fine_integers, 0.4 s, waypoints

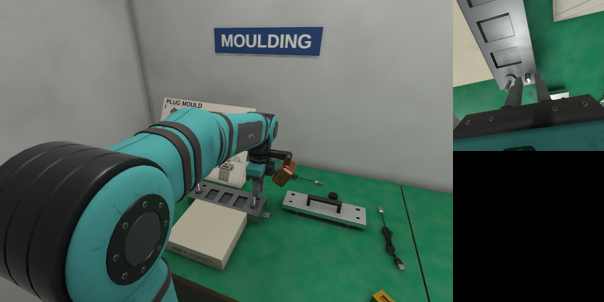R 516 -153 872, 1 0 -100, 94 -33 1, 25. Base. Camera -141 -118 1382, 87 8 -48, 8 -100 -3
51566,-15311,87170,25583,18161,56,2549,0,0,0

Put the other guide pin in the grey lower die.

52871,-11502,91517,25604,18177,58,2549,-2,1,0
